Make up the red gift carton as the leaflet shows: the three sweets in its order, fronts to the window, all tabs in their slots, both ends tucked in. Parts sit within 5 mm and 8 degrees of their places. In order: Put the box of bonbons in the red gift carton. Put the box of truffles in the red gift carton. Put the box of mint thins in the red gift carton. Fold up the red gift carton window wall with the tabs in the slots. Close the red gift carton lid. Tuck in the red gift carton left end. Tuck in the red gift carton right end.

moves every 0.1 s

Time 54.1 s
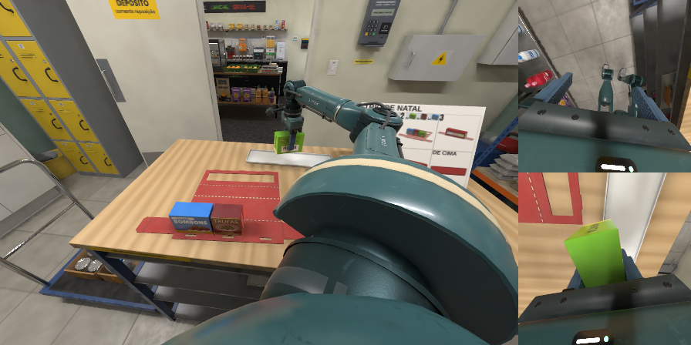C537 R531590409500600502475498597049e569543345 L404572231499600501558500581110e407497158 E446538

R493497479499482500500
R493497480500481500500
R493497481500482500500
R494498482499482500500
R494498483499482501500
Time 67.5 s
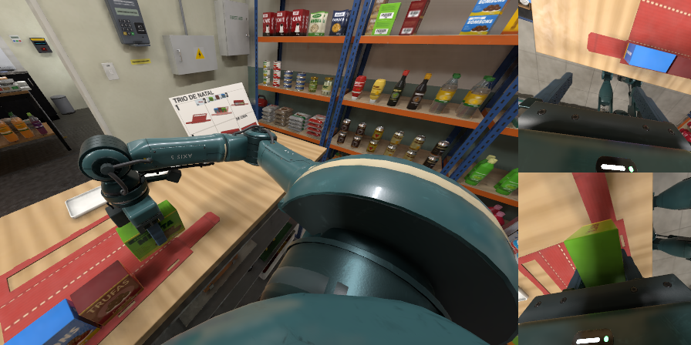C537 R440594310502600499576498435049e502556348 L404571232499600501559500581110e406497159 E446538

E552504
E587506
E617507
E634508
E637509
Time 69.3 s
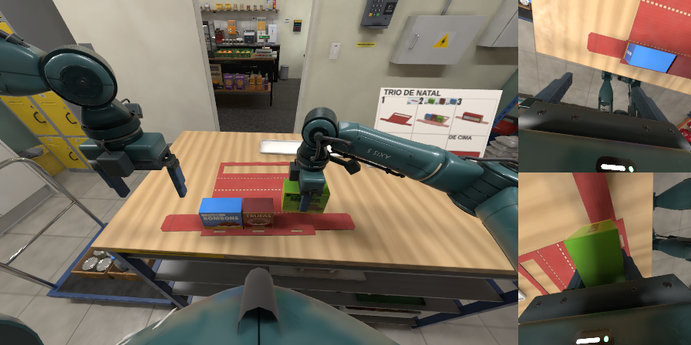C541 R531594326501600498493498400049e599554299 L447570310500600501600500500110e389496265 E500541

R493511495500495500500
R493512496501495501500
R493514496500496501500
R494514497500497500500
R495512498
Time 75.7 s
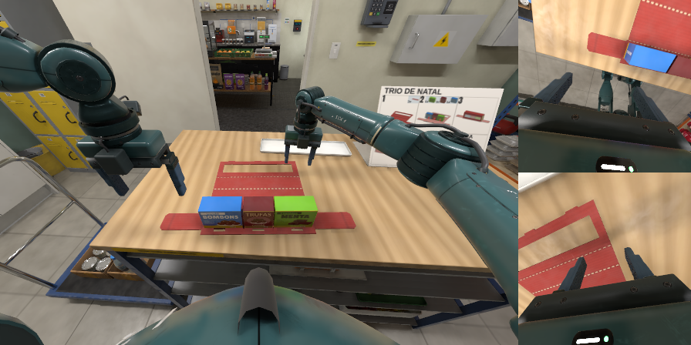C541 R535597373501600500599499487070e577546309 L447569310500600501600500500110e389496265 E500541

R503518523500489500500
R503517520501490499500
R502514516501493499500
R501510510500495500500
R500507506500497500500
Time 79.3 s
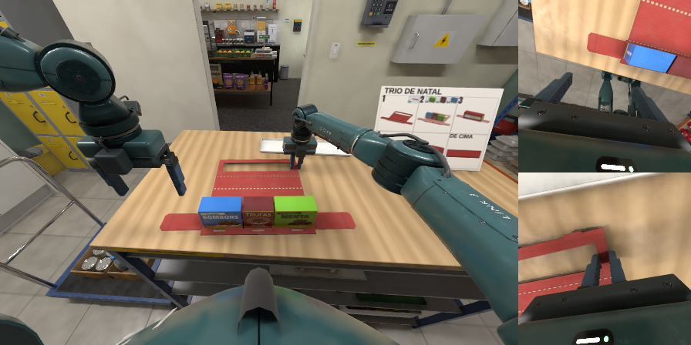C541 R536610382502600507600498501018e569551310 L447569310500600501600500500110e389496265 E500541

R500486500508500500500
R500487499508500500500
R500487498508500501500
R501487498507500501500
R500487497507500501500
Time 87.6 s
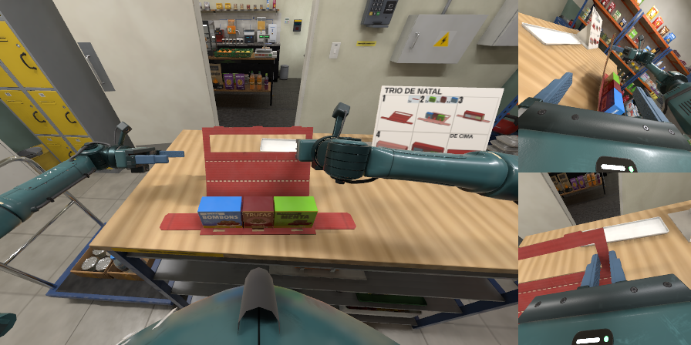C541 R536569358501544590600499499018e611545292 L443576351600504505507453412110e382566274 E500541

L508514495503510510500
L505510496502508508500
L503507497501506505500
L501503499500503503500
hold
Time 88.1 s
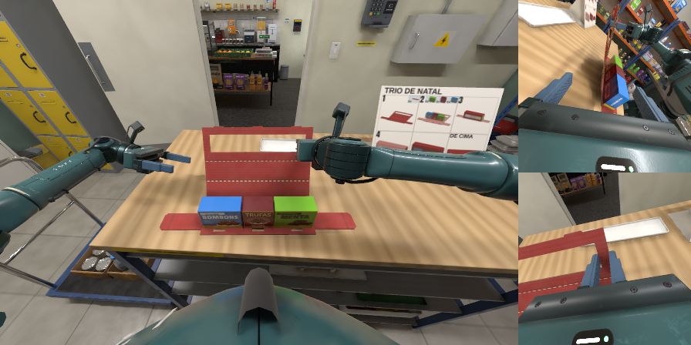C541 R536569358501544590600499499018e611545292 L446581349598517492500456410110e386565279 E500541

L500500500
hold
hold
L502501499500500500460
L504501499500500500460
L508501499500500500460
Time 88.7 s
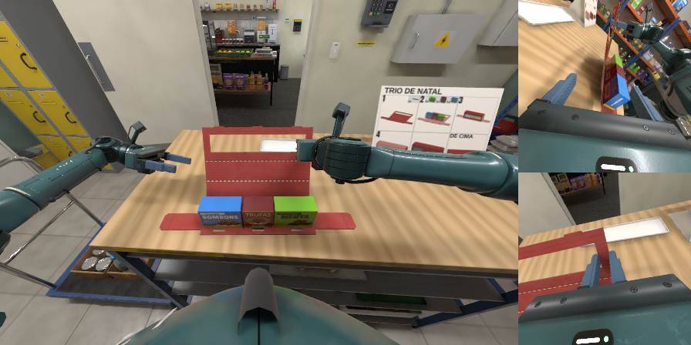C541 R536569358501544590600499499018e611545292 L447582349598518492501456410097e386565279 E500541

L512502499500500500460
L517504499499500500460
L521504498498500500460
L522504498498500500460
L522505499
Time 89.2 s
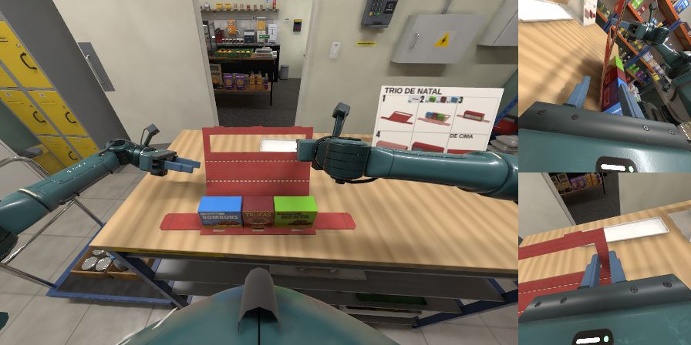C541 R536569358501544590600499499018e611545292 L456583349598517492501454411052e387566280 E500541

L523505499499500500500
L522504498
L519503498499500500500
L515503499
L510502499499500500500
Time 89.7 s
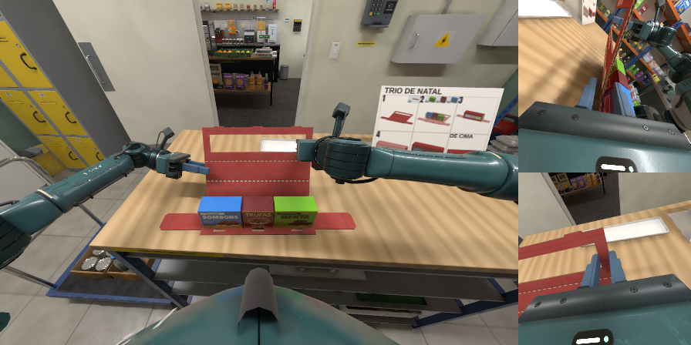C541 R536569358501544590600499499018e611545292 L467585348598517491500453412030e389568282 E500541

L505502500
L502501500
hold
hold
hold
L499500500500500500470
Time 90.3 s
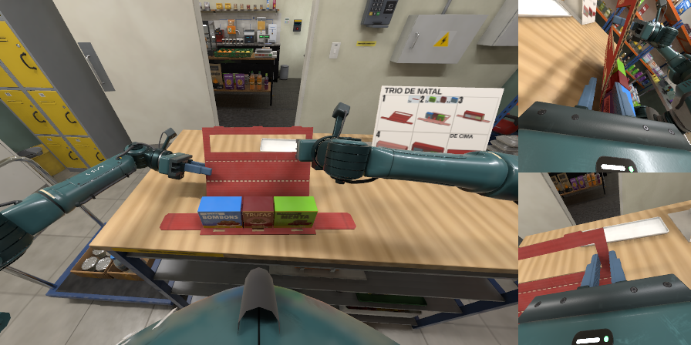C541 R536569358501544590600499499018e611545292 L468586348598517491500452412030e390569282 E500541

hold
L500500500
hold
hold
hold
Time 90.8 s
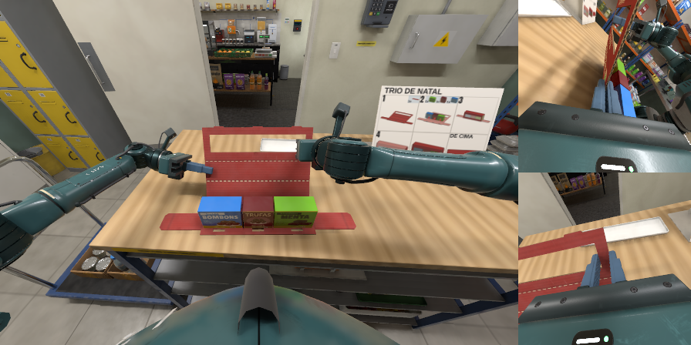C541 R536569357501544590600499499018e611545292 L468586348598517491501452412002e390569282 E500541

hold
hold
R500500500500500500514
hold
hold
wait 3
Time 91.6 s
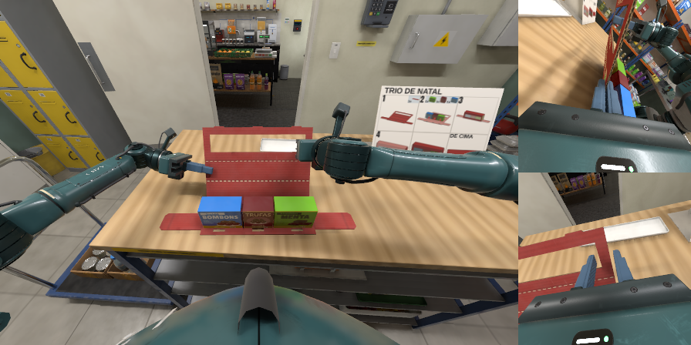C541 R536569358501544590600499499032e611545292 L468586348598517491501452412002e390569282 E500541

R500499498
R500497496
R500495492
R501493489
R502493484499500500500
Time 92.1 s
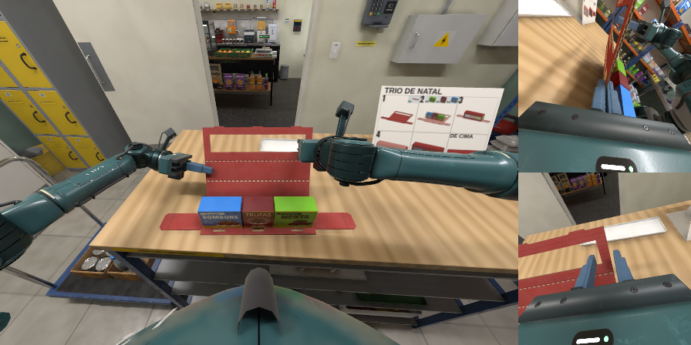C541 R537566354501544590600499499032e611545291 L468586348598517491501452412002e390569282 E500541

R505495481497500500500
R510499480492500500500
R515502480488500500500
R519503479486500500500
R522504478485500500500
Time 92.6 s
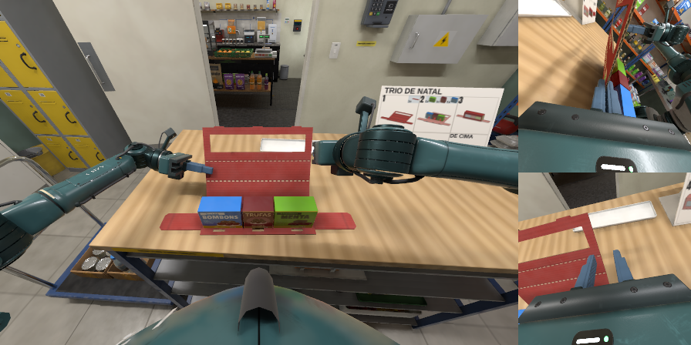C541 R544567343501559580600499500032e617541285 L468586348598517491501452412002e390569282 E500541

R524504479485500500500
R523504479486500500500
R521505479486500500500
R518504480485500500500
R517504481485500499500
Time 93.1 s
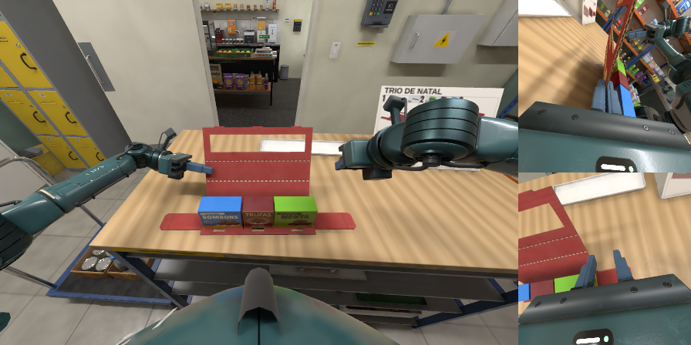C541 R554569333501577564600499500032e625539274 L468586348598517491501452412002e390569282 E500541

R516504481485500499500
R515504481485500500500 L500499499502500500500
R514504481486500500500 L500499498503500500500
R513504481486500500500 L500498497506500500500
R511504480485501500500 L500497495509500500500
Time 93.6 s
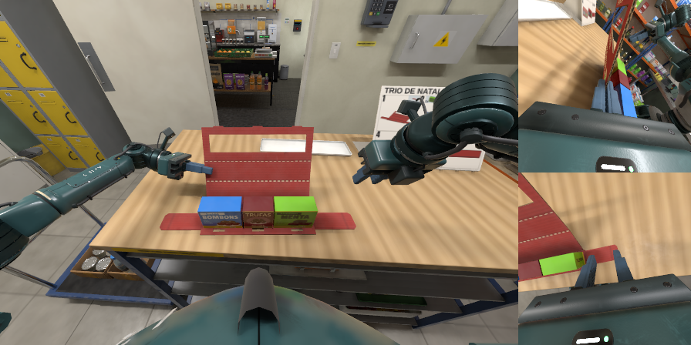C541 R562571322501592539600499501032e629538267 L468585347598518492501457410002e389568281 E500541

R509504479485501500500 L500496493513500500500
R507505479486500499500 L500495491516500500500
R506505478486500499500 L500495491517500500500
R504505477486500500500e501497497 L500496491517500500500
R502504479487500500500 L500496491517500500500
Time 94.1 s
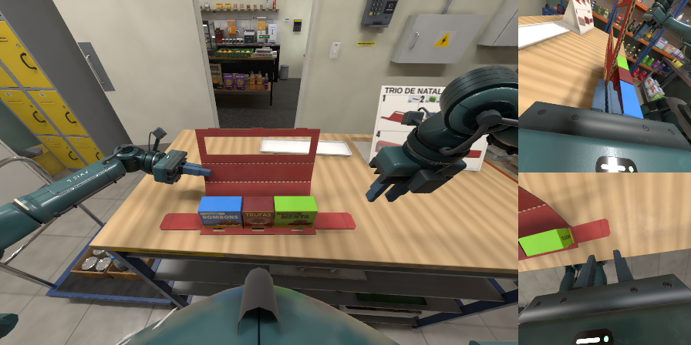C541 R565573310501599515600498501032e629537266 L468583342598520498501484401002e384568275 E500541

R500502482490500500500 L500496490517500500500
R499502487493500500500 L500497490517501500500
R500501492496500500500 L500498490517500500500
L500498490517500500500
R500500499 L500498490517500500500
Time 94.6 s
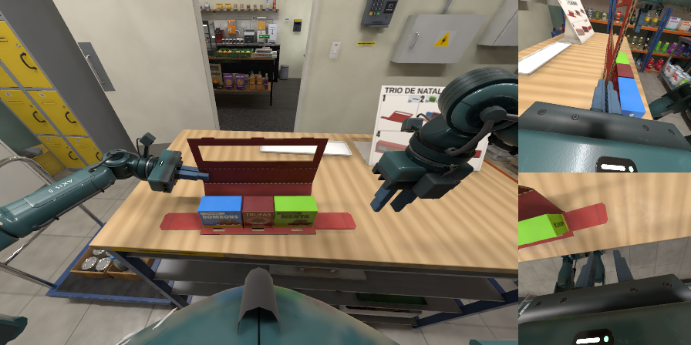C541 R565574305501600506600498501032e629537266 L468581337598520504501515401002e380568268 E500541

L500499490517500500500
L500500491517500500500
L500500491517500500500
L500500490517500500500
L500501490517500500500
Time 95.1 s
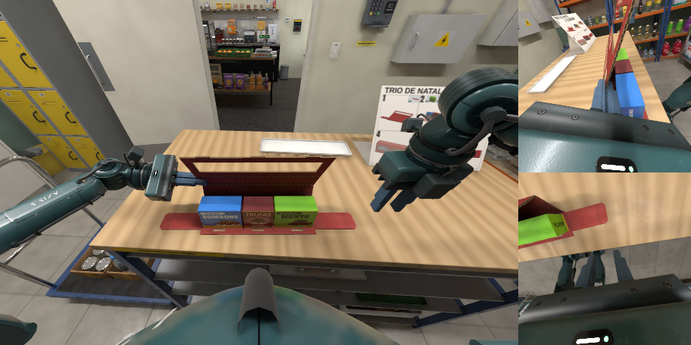C541 R565574305501600506600499501032e630537266 L468581332598518510501545411002e377568261 E500541

L500501491517500500500
L500501492514500500500
L501501493511500500500
L501501496507500500500
L500501498505500500500
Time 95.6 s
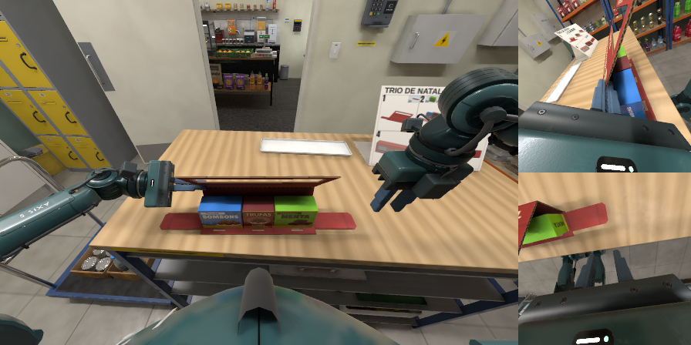C541 R565574305501600506600498501032e630537266 L468582329598515513501562421002e375569256 E500541

hold
hold
hold
R500500500500500500468 L500501499501500500500
L500501497503500500500
L500502496506500500500
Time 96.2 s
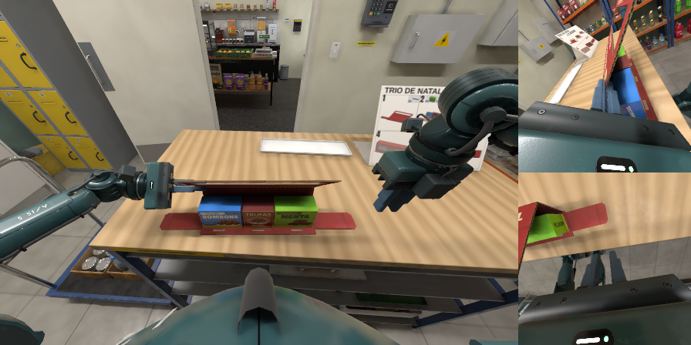C541 R565574305501600506600498501014e629537266 L468582328598515514501565424002e375569255 E500541

L500502495509500500500
L500503493512500500500
L501503492515500501500
L501504492516500501500
L501505492516500500500
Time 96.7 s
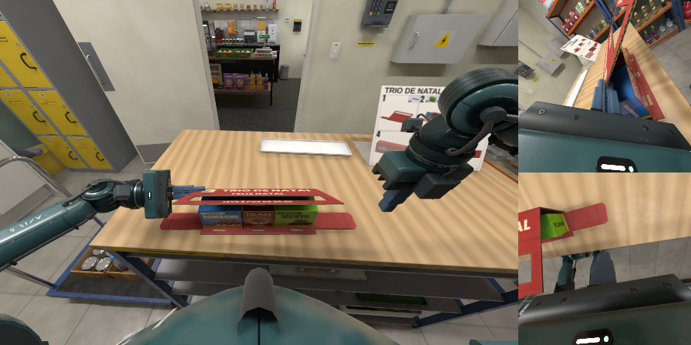C541 R565574305501600506600498501000e630537266 L468583324598511517501582442002e374570251 E500541

L501505493516500500500
L501505494516500501500
L501505496516500501500
L500506498516500500500
R497500499 L500506499517500500500
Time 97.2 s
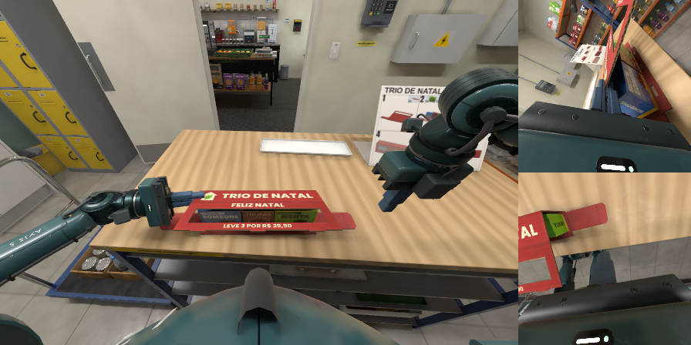C541 R565574305501600506600499501000e629537266 L468585322598506520500595469002e375574246 E500541

R492500497 L500506499516500501500
R485500495499500500500 L501505499513500501500
R478500492498500500500 L501504500511500500500
R470500490498500500500 L501503500507500500500
R463501488498500500500 L500502500504500500500
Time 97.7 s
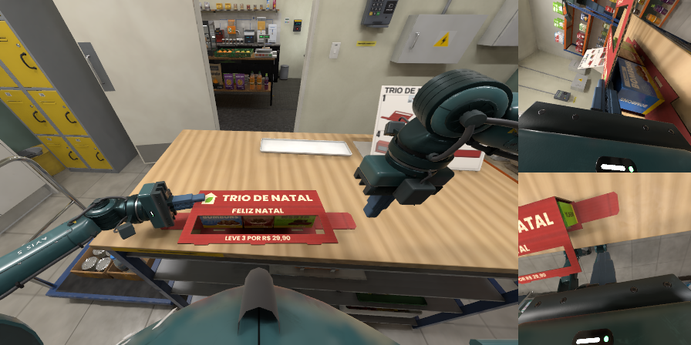C541 R556574302502600504600498501000e625535274 L468586322598502520500599488002e377578244 E500541

R460501487498500500500e475491535 L500502500
R460501488498500500500
R461502489498500500500
R460503490
R460504491
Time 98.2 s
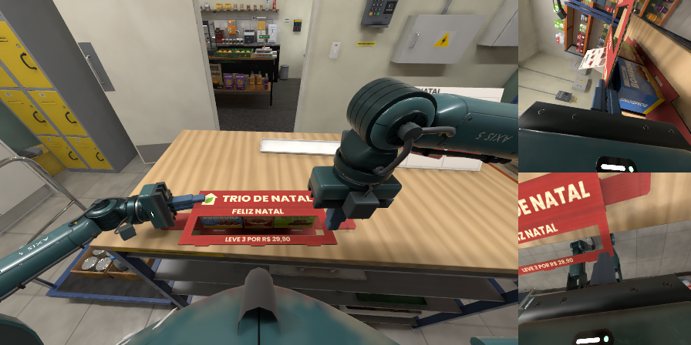C541 R533575295502600501600498501000e609532292 L468587322598502520500599490002e377579244 E500541

R461506493
R467508494e468496521
R474507496
R482504498
R489503499
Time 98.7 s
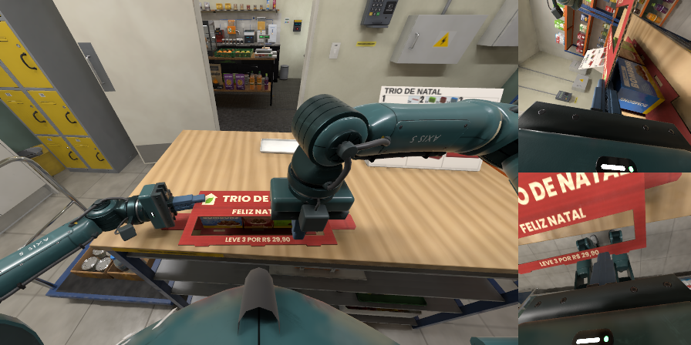C541 R519578293502600501600498501000e593531303 L468587322598502520500599490002e377579244 E500541

hold
R499501500
R500500500 L500501500500500501500
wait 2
R500501500
R500503500
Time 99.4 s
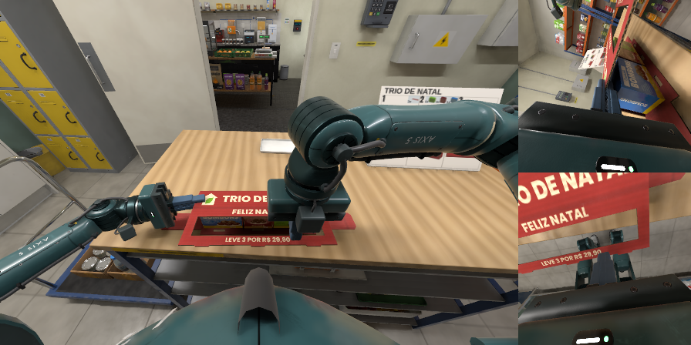C541 R518579292502600501600498501000e592531303 L468587322598502520500600490002e377579244 E500541

R500505499
R500508499
R500511499
R501513499
R501514499502500500500
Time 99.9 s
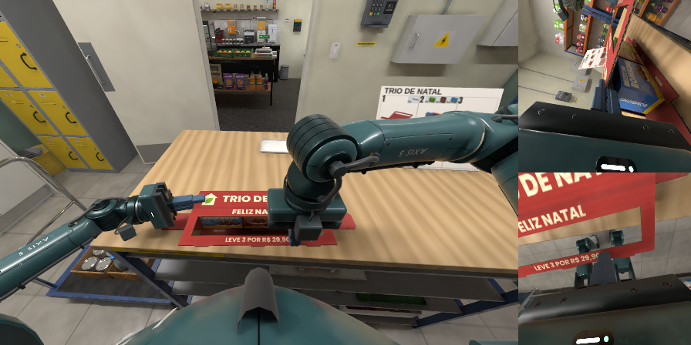C541 R518583292502600501600498501000e592533304 L468587322598502520500599490002e377579244 E500541

R500515500505500500500
R500515500506500500500
R500515501506500500500
R500515502506500500500
R500514503506500500500 L500501501499500500500
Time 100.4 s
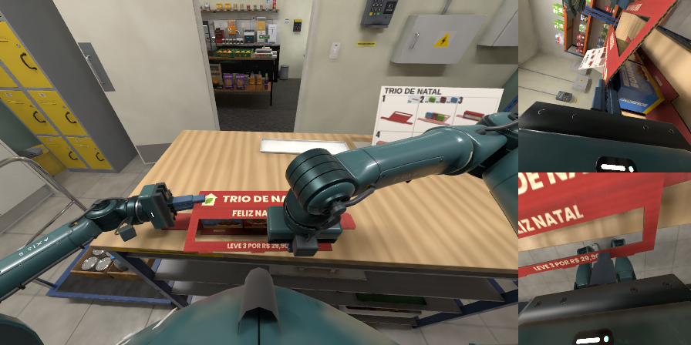C541 R518592292502599512600498501000e591536304 L468587322598502520500600491002e377579244 E500541

R500514504506500500500
R500514505506500500500
R500514506506500500500
R500514508506500500500
R500514509506500500500
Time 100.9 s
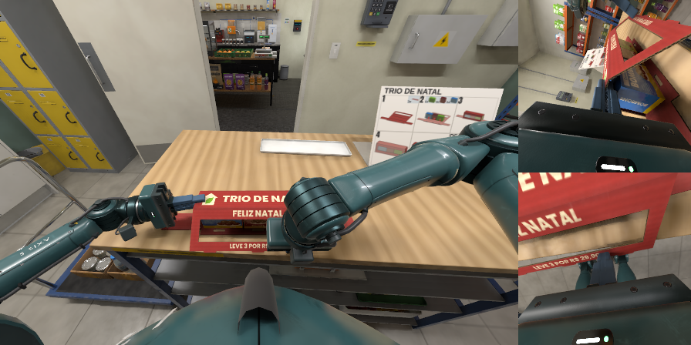C541 R518599296502597524600498501000e590540305 L468587322598502520500600491002e377579244 E500541

R500513509506500500500
R500512510506500500500
R499511511506500500500
R499510512506500500500
R500510513506500500500
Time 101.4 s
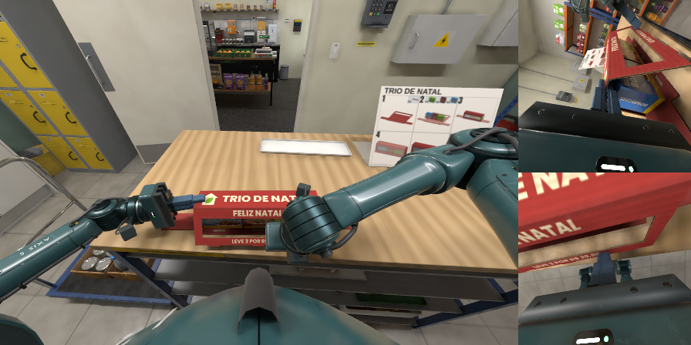C541 R518605301502594534600498501000e589543306 L468587322598502520500600490002e377579244 E500541

R500508514507500500500
R500507514507500500500
R500505513506500500500
R500504510504500500500
R500503507503500500500
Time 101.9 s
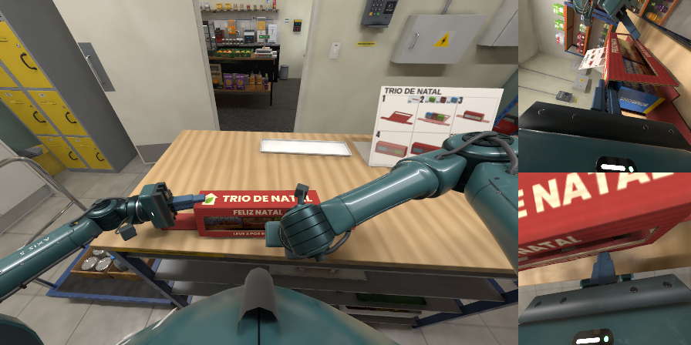C541 R518608307502590543600498501000e589545306 L468587322598502520500600490002e377579244 E500541

R500502505
hold
hold
hold
R500500501501500500500
R500500502
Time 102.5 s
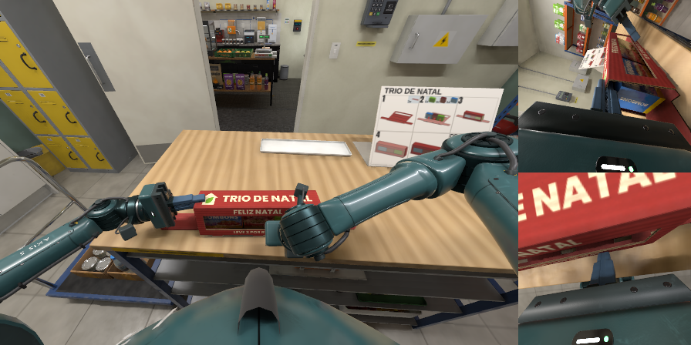C541 R518608308502590544600498500000e589545306 L468587322598502520500600490002e377579244 E500541

R500501504502500500500
R500501505
R500501505502500500500
R500501506503500501500
R500501506
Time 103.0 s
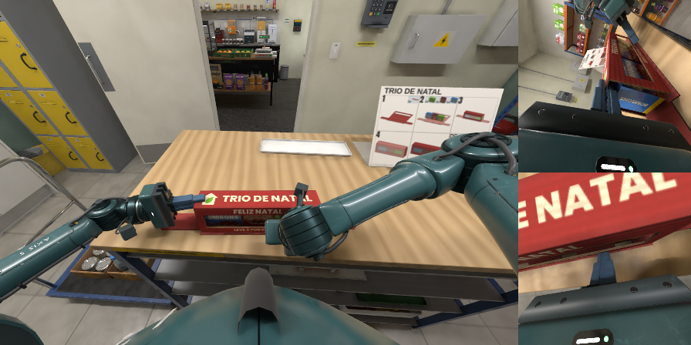C541 R518608311501588548600498500000e589545305 L468587322598502520500600490002e377579244 E500541

R500501506502500500500
R500500505
R500500503
R500500502501500500500
hold
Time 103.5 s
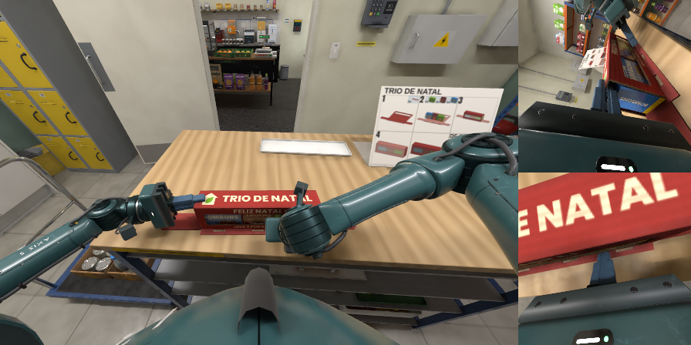C541 R518609313501587550600498500000e589545305 L468587322598502520500600490002e377579244 E500541

hold
R500501500
L501501499501500500500
R500502500 L501502499503500500500
R500502500 L501502499504500500500
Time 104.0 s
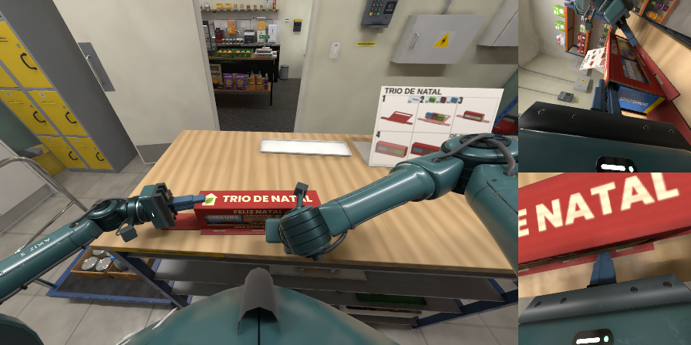C541 R518609313501587550600498500000e589545305 L468587322598501521500600492002e377580244 E500541

R500502500 L500502500504500501500
R500502500 L500502500504500501500
R500502500 L501502500504500500500
R500502500 L501502500504500500500
L501502500503500500500
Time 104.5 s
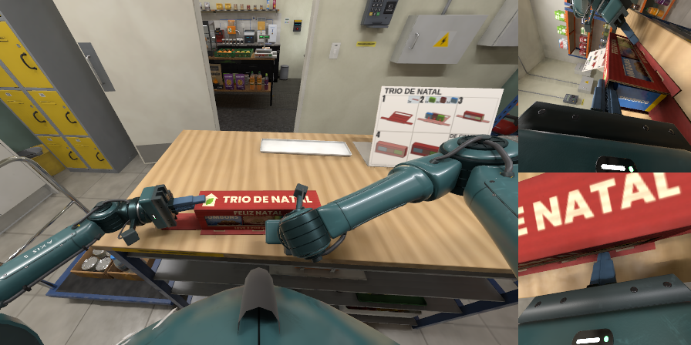C541 R518610312501586550600498500000e589546306 L468588322598500521500600500002e378581243 E500541

hold
L500502500502500501500
hold
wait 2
R500500499
R500499498499500500500
